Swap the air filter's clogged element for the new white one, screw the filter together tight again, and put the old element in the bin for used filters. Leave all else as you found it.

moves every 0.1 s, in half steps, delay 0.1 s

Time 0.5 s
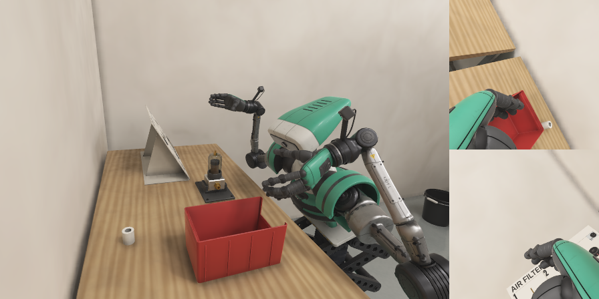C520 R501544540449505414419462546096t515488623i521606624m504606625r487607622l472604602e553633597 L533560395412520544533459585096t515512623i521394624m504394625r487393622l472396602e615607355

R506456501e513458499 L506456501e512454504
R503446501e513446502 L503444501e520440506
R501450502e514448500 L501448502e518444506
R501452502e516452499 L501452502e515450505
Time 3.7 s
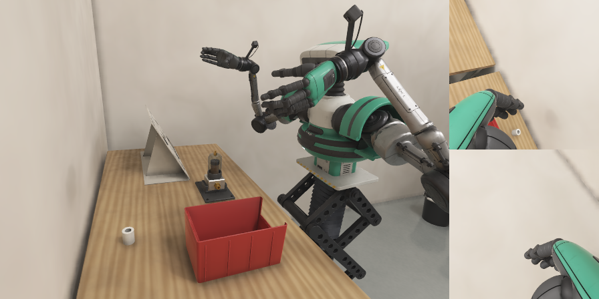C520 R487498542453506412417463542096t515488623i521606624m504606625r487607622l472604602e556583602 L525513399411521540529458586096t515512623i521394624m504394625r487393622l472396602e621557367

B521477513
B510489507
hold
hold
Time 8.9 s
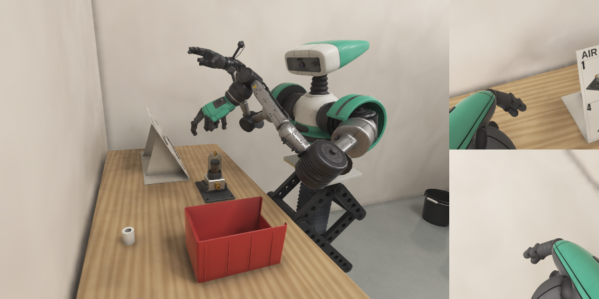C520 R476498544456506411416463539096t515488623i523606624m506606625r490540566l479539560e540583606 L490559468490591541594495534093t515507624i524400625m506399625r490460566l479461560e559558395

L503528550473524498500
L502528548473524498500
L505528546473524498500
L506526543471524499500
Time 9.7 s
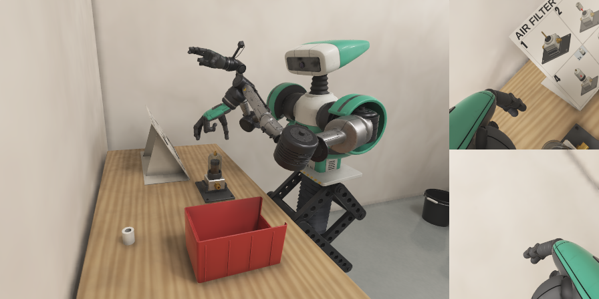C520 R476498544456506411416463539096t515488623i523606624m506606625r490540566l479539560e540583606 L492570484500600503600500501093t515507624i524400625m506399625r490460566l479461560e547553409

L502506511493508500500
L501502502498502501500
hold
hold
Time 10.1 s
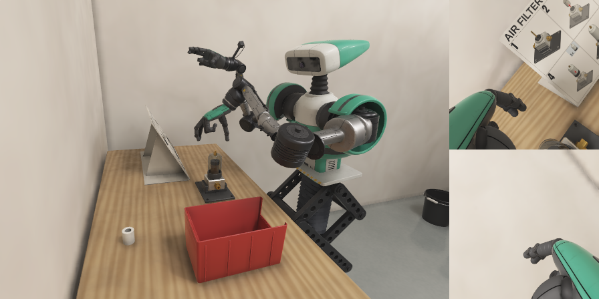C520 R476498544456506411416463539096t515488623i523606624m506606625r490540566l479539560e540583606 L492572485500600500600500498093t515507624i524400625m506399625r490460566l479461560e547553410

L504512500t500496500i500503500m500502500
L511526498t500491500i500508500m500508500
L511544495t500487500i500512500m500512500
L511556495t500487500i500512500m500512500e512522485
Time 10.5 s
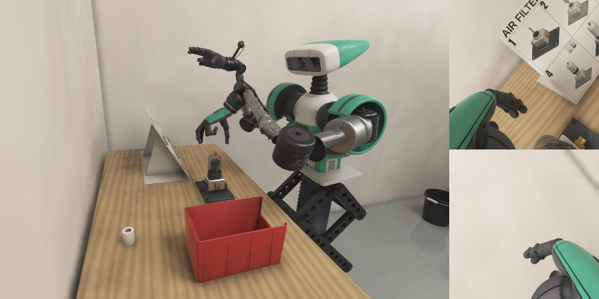C520 R476498544456506411416463539096t515488623i523606624m506606625r490540566l479539560e540583606 L493575485500600500600500498081t516501624i524406625m506404625r490460566l479461560e548554409

L506560499t499487500i500512500m500512500
L503558501t499487500i500512500m500512500
L501548502t500489500i500511500m500512500
L502536499t500498500i500501500m500501500
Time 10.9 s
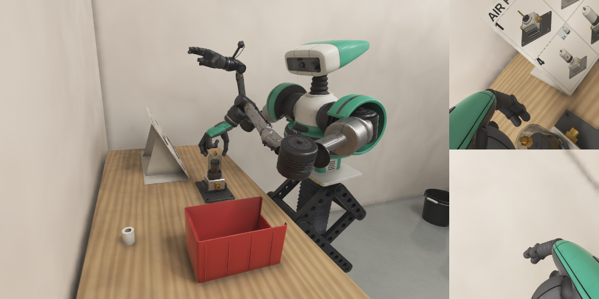C520 R476498544456506411416463539096t515488623i523606624m506606625r490540566l479539560e540583606 L494589485500600500600500498047t514484624i524423625m506421625r490460566l479461560e550561406

L502522499t501494500i499501500m500501500r500500499l500500498
L499516498t501492499m500501499r500500498
Lt501491499i499505499m500505499r500500497l500500498
Lt501489499i500506499m500505499l500499498
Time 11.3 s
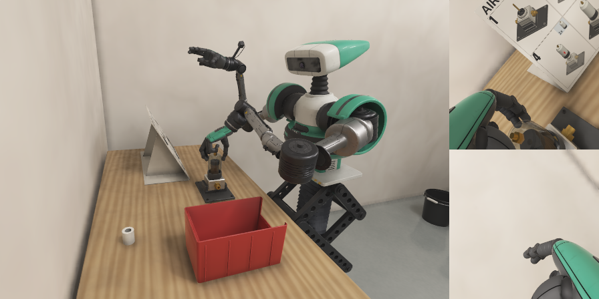C520 R476498544456506411416463539096t515488623i523606624m506606625r490540566l479539560e540583606 L495591485500600500600500498048t515485624i524423625m506421625r490460563l478461557e551562406

Lt500488498m500505499r500499498
Lt500486498i500506499m500505499r500499498l501499498
Lt500485498m500506499
L499500498500498500500t501484498i499507499r500500498l500500498
hold
Lt501482497i499508499m500508498
L499500498500496500500
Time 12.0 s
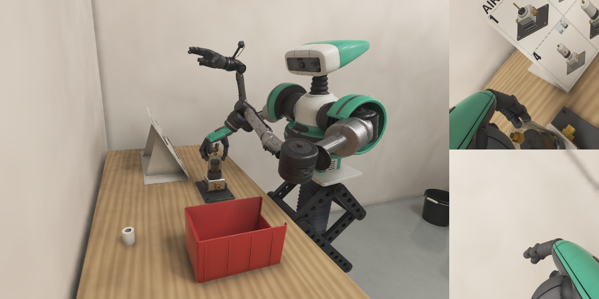C520 R476498544456506411416463539096t515488623i523606624m506606625r490540566l479539560e540583606 L495591485500600500600500499047t515484624i524423625m506421625r490459560l478460555e551562406

L499500498500492500500t501480496i499509499m500509498r499499499l500499499
L499500498500486500500t501479496i499510499
L499500498500476500500t502477496m499510498r500499499
L499500498498462501500
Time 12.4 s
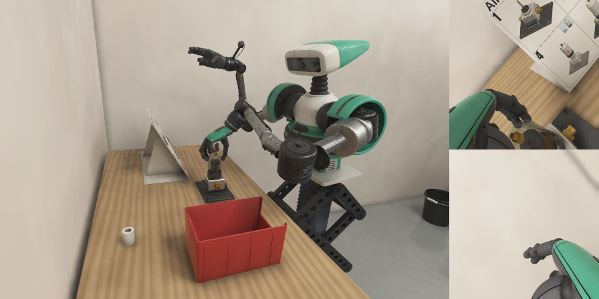C520 R476498544456506411416463539096t515488623i523606624m506606625r490540566l479539560e540583606 L495591485501600501600499506046t513484624i525424625m507421625r490458559l478459554e549562408

L499500498498448501500t506475495i498511498m499512497r500500498l501500499e476490536
L500500496500430500500t508474494i497511498e467462546
L500500496500416500500t509473494m499513497r500499498l500500498e463436554
L501500497497410499500t509473494i497512498e465426564
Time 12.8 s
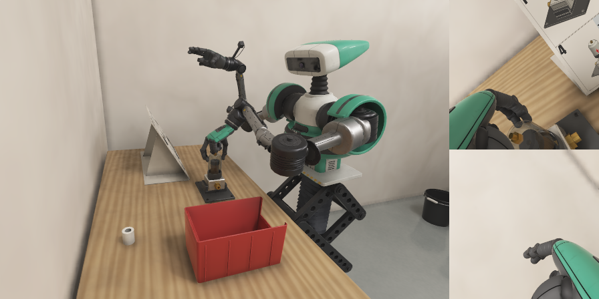C520 R476498544456506411416463539096t515488623i523606624m506606625r490540566l479539560e540583606 L494591485500600501588499547046t513484624i525424625m507421625r490458558l479459553e543555417

L501498497497414499500t505474494r500499499l500499499e472428565
L499498498498444501500t502474494l500499499e485452540
hold
Lt500475495m500511498r500500499
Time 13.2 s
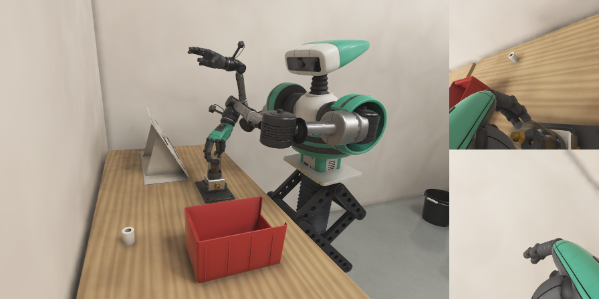C520 R476498544456506411416463539096t515488623i523606624m506606625r490540566l479539560e540583606 L494591485500600500556500583046t517483624i524423625m506422625r490457557l478458551e539545426

hold
Lt500481496i499509498m500508498
L495500496500502500500t500493499i500503500m500503499e500492500
L488500491500504500500t500501500i500499500m500499500r500500501e503484493
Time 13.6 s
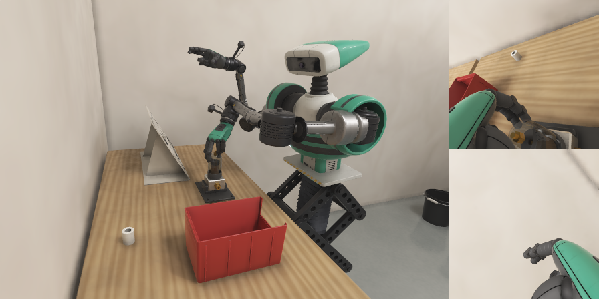C520 R476498544456506411416463539096t515488623i523606624m506606625r490540566l479539560e540583606 L494591485500600500556500583046t517484624i524423625m506422625r490457556l478458551e539545426

L482498490498508501500i500498500m500498500e503482493
L475498490498512501500t501499500i500496500m500496500e505478490
L472500489500516500500t501497500i500496500m500496500e505472490
L470500490500520500500t501498500i500494500m500494500r500501501l500501501e506466491
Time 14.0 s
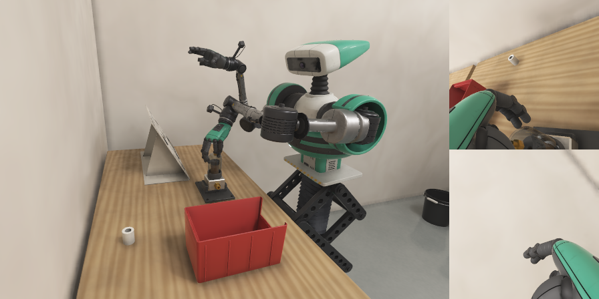C520 R477498544456506411416463539096t515488623i523606624m506606625r490540566l479539560e540583606 L491591484500600500561500579060t516495624i524421625m506420625r490457557l478458551e540540425

L471500492501522502500t499498500i500492500m500493500r500502504e508478486
L472500496501524502500t498495500i500494500m500495500r500501504l501502505e505488490
L473500498500526500500t496492500r500501504l501501503
L475500497500528500500t494491500l501501506
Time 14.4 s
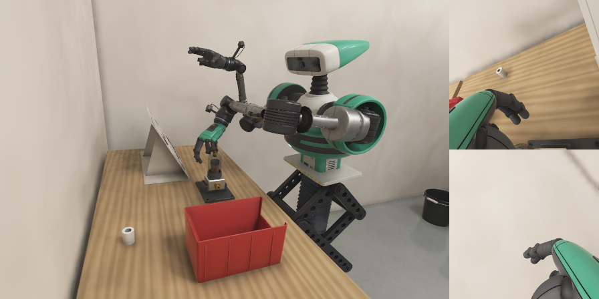C520 R476498545456506411416463539096t515488623i523606624m506606625r490540566l479539560e540583606 L485591484500600500573500568071t519499624i524413625m506413625r490459561l478460554e541536423

L477500493500528500500t493490500r500500502
L480500491500526500500t492490500r500500502l500501504e507514477
L484500489501526502500t491492500
L486500490501528502500t490496500r500500502
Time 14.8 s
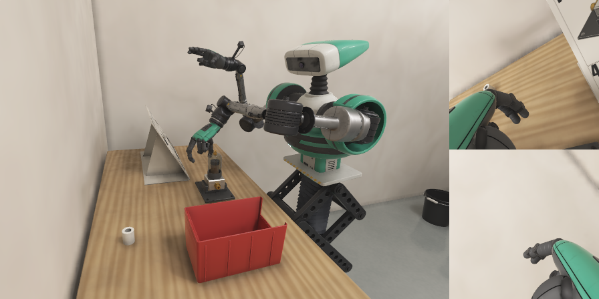C520 R476498545456506411416463539096t515488623i523606624m506606625r490540566l479539560e540583606 L481591483500600500583500555064t520492624i524413625m506413625r490459563l479461559e542538421

L491500489500528500500t490498500
L494500490500528500500t491501500r500500502
L498500489500528500500t493504500r500501501
L501500490500528500500t495506499
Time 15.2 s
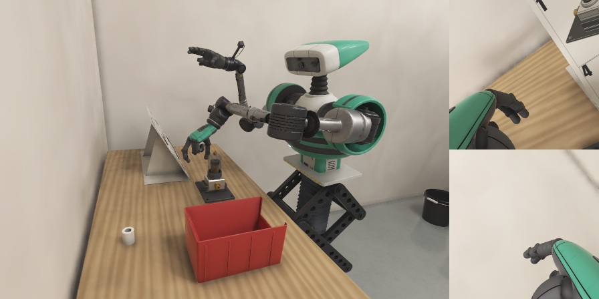C520 R476498544456506411416463539096t515488623i523606624m506606625r490540566l479539560e540583606 L478591481500600500593500537058t513486625i524413625m506413625r490459565l478461559e544539415

L505500492500528500500t496508499
L507500493501528502500t498509499
L511500495501528502500t500510500
L514500496500528500500t501510500e518496472
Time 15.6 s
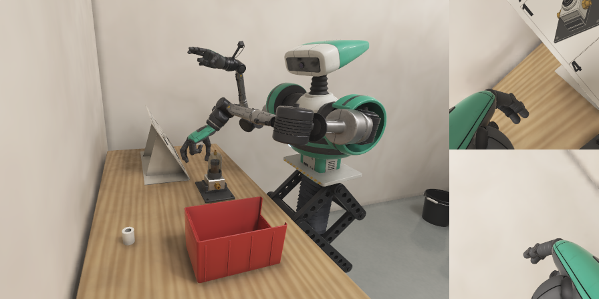C520 R476498544456506411416463539096t515488623i523606624m506606625r490540566l479539560e540583606 L478591479500600500598500521060t510488624i524413625m506413625r490460566l478461559e547540410

L516500499502528499500t502510500
L520500502502526499500t504510499
L523500507500526500500t505509499
L523500511500528500500t506509499
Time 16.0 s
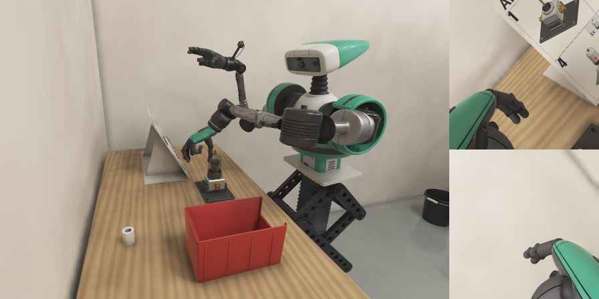C520 R476498544456506411416463539096t515488623i523606624m506606625r490540566l479539560e540583606 L481591478500600500600500499065t509493624i524413625m506413625r490460566l478461559e551540404

L523498514502528499500t507508500
L525498517502526499500t509506500
L524498520501526502500t510503501
L522498524501526502500t511500501
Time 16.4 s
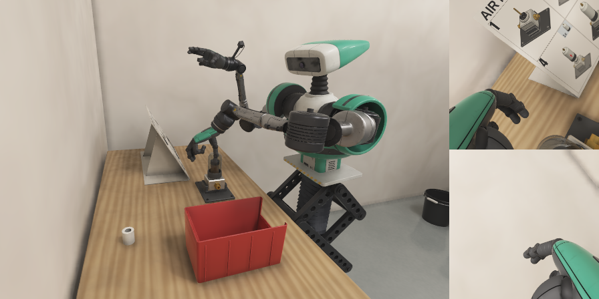C520 R476498544456506411416463539096t515488623i523606624m506606625r490540566l479539560e540583606 L485591480500600500598500480072t510500623i524413625m506413625r490460566l478461559e553541401

L520498525500526500500t511497501
L518498524502524499500t511494501
L510498520t510492501
Lt509490501
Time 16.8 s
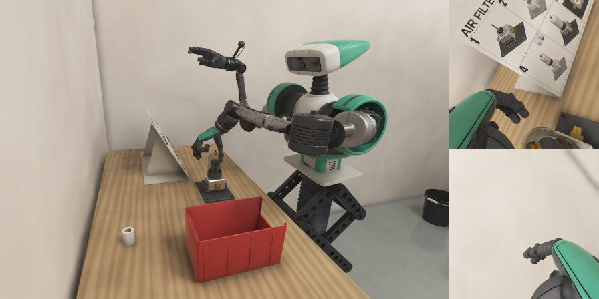C520 R477498544456506411416463539096t515488623i523606624m506606625r490540566l479539560e540583606 L489591484500600500593500463075t515503624i524413625m506413625r490460566l478461559e554542400

L498498508501502502500t506488501
Lt505486501
Lt503484500
L498498508500502500500t503483500
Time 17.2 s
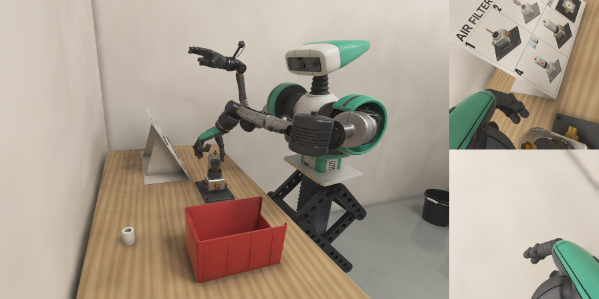C520 R477498544456506411416463539096t515488623i523606624m506606625r490540566l479539560e540583606 L489591484500600500592500462075t519503624i524413625m506413625r490460566l478461559e554542400

L501498516500510500500t502481500
L504498526501520502500t502481500e496498505
L504498533501524502500t502480500e494494509
L502496534501526502500t502479500e492500510
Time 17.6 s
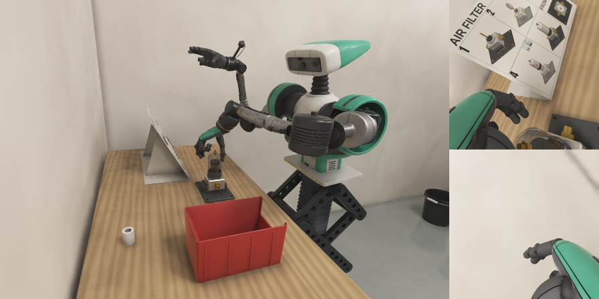C520 R477498544456506411416463539096t515488623i523606624m506606625r490540566l479539560e540583606 L491591487501600500588499453072t518500624i524413625m506413625r490460566l478461559e553541401

L499498533501526502500t500479499
L497498530501526502500t496479499
L494498525501526502500t494482499
L492498521503526501500t492487499
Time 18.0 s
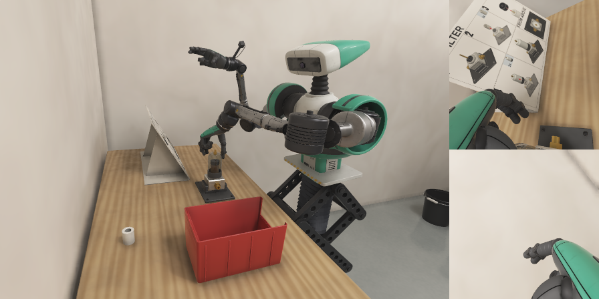C520 R477498544456506411416463539096t515488623i523606624m506606625r490540566l479539560e540583606 L493590494500600500578500438059t524487624i524413625m506413625r490460566l478461559e551543403

L491498520502528499500t490494500
L493498519500528500500t490500500
L492498517501526502500t490504500
L491498515501526502500t491507500
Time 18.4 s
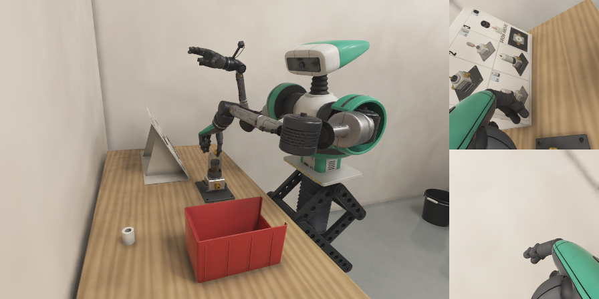C520 R476498544456506411416463539096t515488623i523606624m506606625r490540566l479539560e540583606 L491590498501600500565499424052t517479624i524413625m506413625r490460566l478461559e549545406

L490500511500528500500t493509500
L489500509500528500500t494511500
L488498503501526502500t496511500
L488498500501526502500t496511500
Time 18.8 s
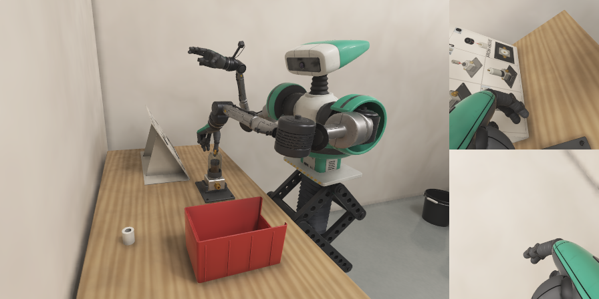C520 R476498544456506411416463539096t515488623i523606624m506606625r490540566l479539560e540583606 L489590501501600500550499413058t513486624i524413625m506413625r490460566l478461559e547547410

L491500496501528502500t497511499e495508510
L491500494500528500500t498511499
L494500490500526500500t499512499
L496500486502526499500t499512499
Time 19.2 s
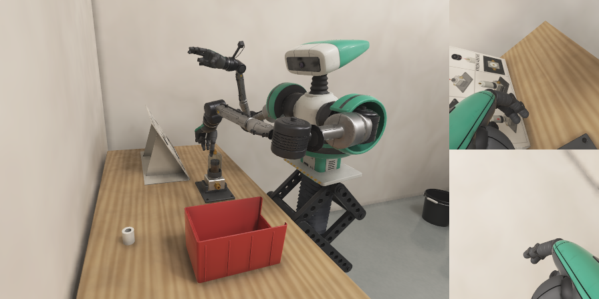C520 R476498544456506411416463539096t515488623i523606624m506606625r490540566l479539560e540583606 L487590501500600500532500405061t512489624i524413625m506413625r490460566l478461559e545549412

L498500482502526499500t500513499
L502500480500526500500t502513499
L507500481500528500500t505512499
L512500481501526502500t506510499
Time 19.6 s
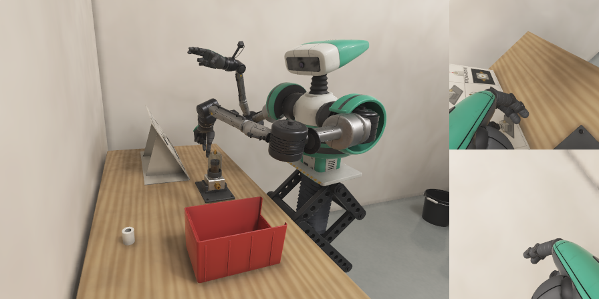C520 R476498544456506411416463539096t515488623i523606624m506606625r490540566l479539560e540583606 L487590498501600500517500401066t509494624i524413625m506413625r490460566l478461559e545551414

L513500480501526502500t508507500
L513498475500524500500t510505500
L504498460t511502501
L500498446500504500500t510499501
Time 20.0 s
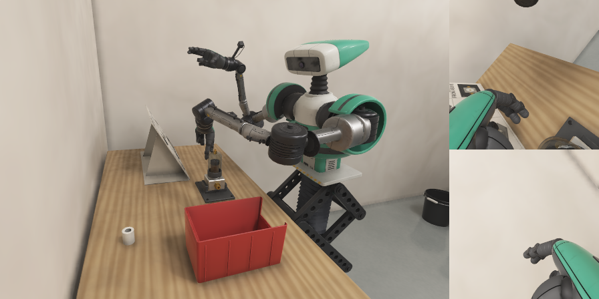C520 R476498544456506411416463539096t515488623i523606624m506606625r490540566l479539560e540583606 L488590493500600500496500400074t512502623i524413625m506413625r490460566l478461559e545553413

L521498454t506496501e522498460
L546500472t498493500e528498454
L538500488t496494500e520500468
L515500498t496496500
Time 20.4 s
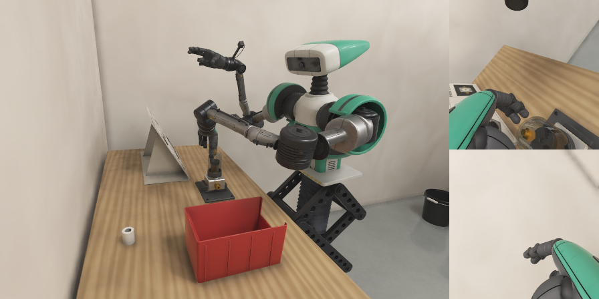C520 R476498544456506411416463539096t515488623i523606624m506606625r490540566l479539560e540583606 L493590485500600500495500400070t519498624i524413625m506413625r490460566l478461559e549553406

Lt498498500
hold
hold
L502498499
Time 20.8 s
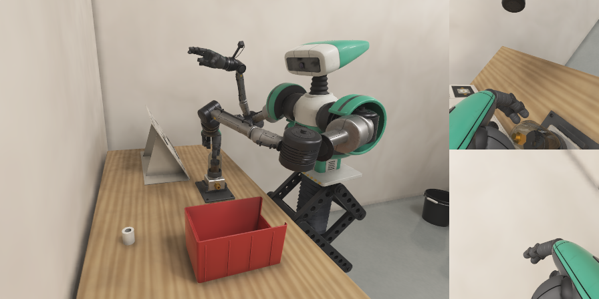C520 R476498544456506411416463539096t515488623i523606624m506606625r490540566l479539560e540583606 L494590485500600500495500400066t515494624i524413625m506413625r490460566l478461559e550553404

Lt500494500i500506500m500506500
Lt500488500i500512500m500511500
L500500500500496500500t500487500i500512500m500512500
L499500498500494500500t500497500i500501500m500501500
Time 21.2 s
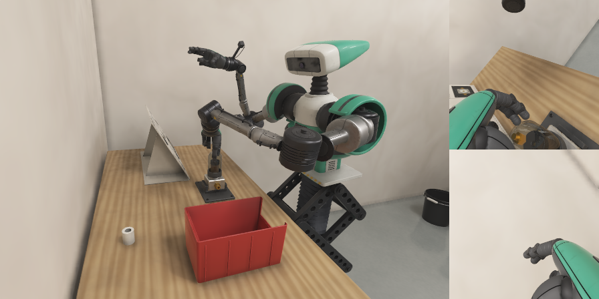C520 R476498544456506411416463539096t515488623i523606624m506606625r490540566l479539560e540583606 L495590485500600500496500400052t515488624i524421625m506420625r490460566l478461559e551553404

L500500500502488499500t500488499i499502500m500501499r500500498l501499498
L501500502500480500500t502476496i499508499m500507498r500500497
L501500502500458500500t503470493i499513498m500512497l501500497
L501500502500428500500r500500497l500500498
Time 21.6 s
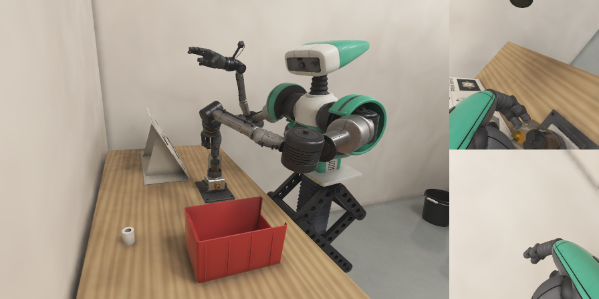C520 R476498544456506411416463539096t515488623i523606624m506606625r490540566l479539560e540583606 L494590484500600500508500400047t514485624i524422625m506422625r490460564l479460558e553553401

L501500502500408500500t504467492i498517497m500515497r500500497l500500498e530462465
L502500503498402501500t504468492m500515496l500500498
L502500503498402501500t504470493i498516497r500500497l501499498e506472494
L500500504500402500500t504471493i499515497m500513497l501499498
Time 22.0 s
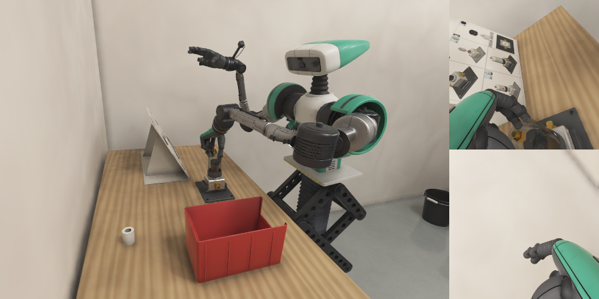C520 R476498544456506411416463539096t515488623i523606624m506606625r490540566l479539560e540583606 L494590484500600500568499426046t514484624i524423625m506423625r491460561l479460555e557545396

L499500503501400502500t504474495i499513498m500511498r500499497l500499498
L500500500498394501500t503476495i499512498l500500498
L500500500497390502500t503477495m499510498r499499498l500500498
L499498503497388502500i498511498r499499499l500499498e445482581
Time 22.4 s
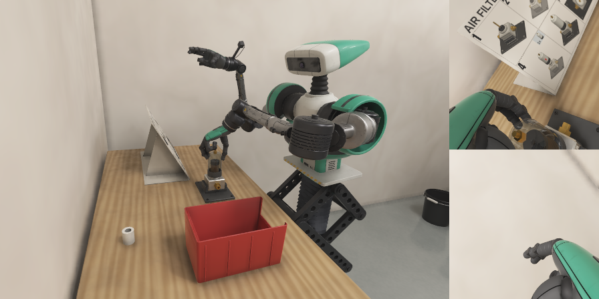C520 R476498544456506411416463539096t515488623i523606624m506606625r490540566l479539560e540583606 L495590484501600501600499493046t515484624i524423625m506423625r491459557l479460552e550543404

L499498503497388502500t503478496
L498498501497388499500t503477495i498512498r500498499e455460598
L500498500497392499500t503476495i499513498e468432600
L500492500497426502500e484436573
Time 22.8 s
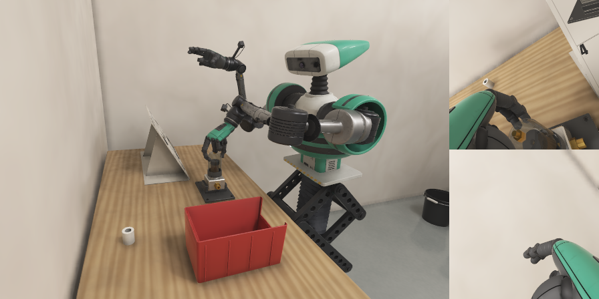C520 R476498544456506411416463539096t515488623i523606624m506606625r490540566l479539560e540583606 L494590485500600501574499568047t515484624i523422625m505423625r490458556l478458551e541534423

L500488500497468502500t502475495m500511497e498458534
hold
L501494497
hold
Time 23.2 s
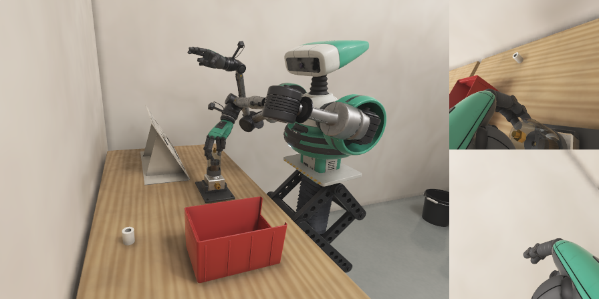C520 R476498544456506411416463539096t515488623i523606624m506606625r490540566l479539560e540583606 L494589485499600500556500583046t516484624i524422625m505423625r490457556l478458551e541529428

hold
hold
hold
L500480500e504480502
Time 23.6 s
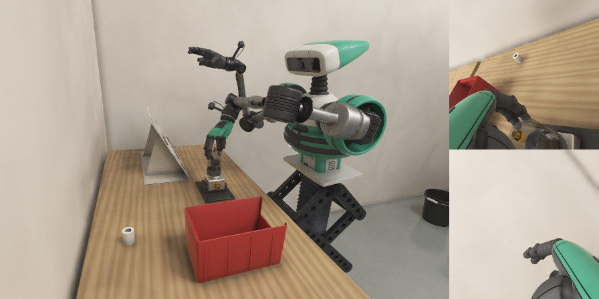C520 R476498544456506411416463539096t515488623i523606624m506606625r490540566l479539560e540583606 L494588485499600500556500583046t516484624i524422625m505423625r490457556l478458551e541529428

L500458500e513452506
L500432500e522428510
L503420498e525436503
L508428483500510500500t500476495e527456479
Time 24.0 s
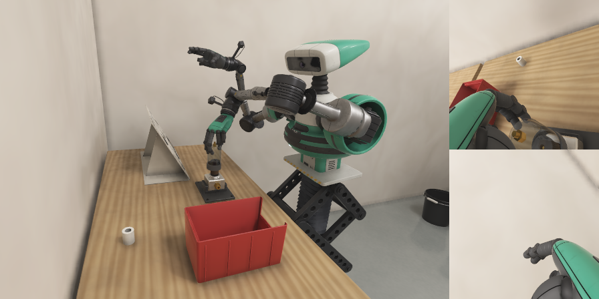C520 R476498544456506411416463539096t515488623i523606624m506606625r490540566l479539560e540583606 L494578485499600500556501583046t516484624i524422625m505423625r490457556l478458551e545517429

L513456464501522497500
L517494452502532499500
L520526445500536500500
L522540444500538500500
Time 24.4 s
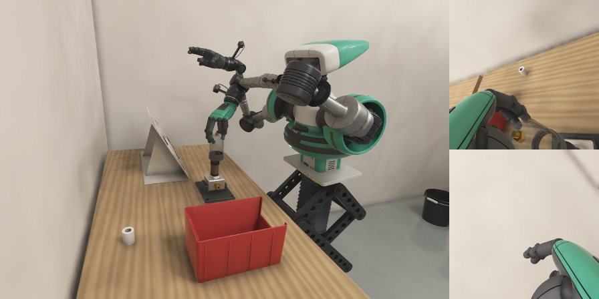C520 R476498544456506411416463539096t515488623i523606624m506606625r490540566l479539560e540583606 L497571478500600500567500574046t515484624i524422625m505423625r490457556l478458551e550515420

L522540444501538497500
L522538444502538499500
L522540444500536500500
L525540445500536500500
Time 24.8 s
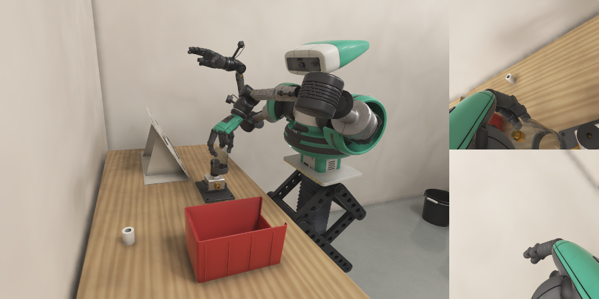C520 R476498544456506410416463539096t515488623i523606624m506606625r490540566l479539560e540583606 L502581465500600501587500549046t514484624i524422625m505423625r490457556l478458551e561522398

L525540445500538500500
L522540444502538499500
L522538444502538499500
L522538444500538500500
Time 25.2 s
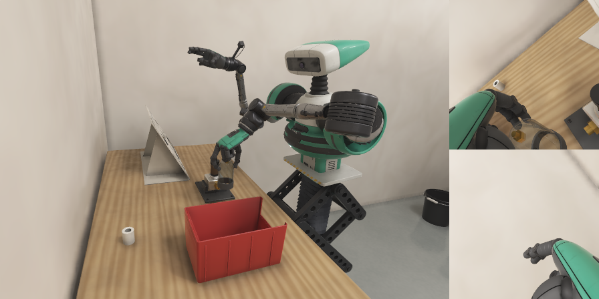C520 R476498544456506410416463539096t515488623i523606624m506606625r490540566l479539560e540583606 L506589453500600500597500523046t514484624i524422625m505423625r490457556l478458551e577530384

L521540447500536500500
L520552452500532500500
L517558459500528500500
L510556475502516499500e531520490
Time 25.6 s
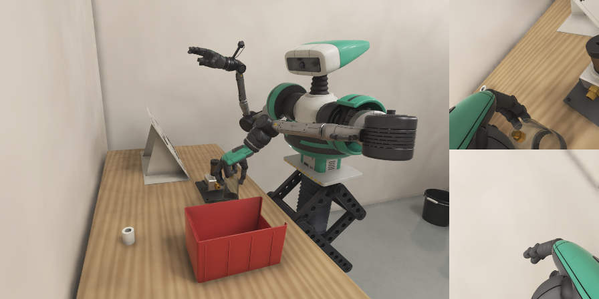C520 R476498544456506410416463539096t515488623i523606624m506606625r490540566l479539560e540583606 L510598443500600500600500500046t514484624i524422625m505423625r490457556l478458551e589537377

L504546491502506499500
L500526500
hold
hold
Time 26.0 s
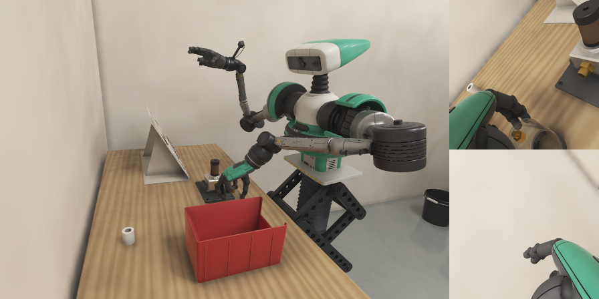C520 R476498544456506411416463539096t515488623i523606624m506606625r490540566l479539560e541583606 L511608439501600500600499492046t514484624i524422625m505423625r490457556l478458551e593540376

hold
hold
hold
L500498500t503476495m501511497
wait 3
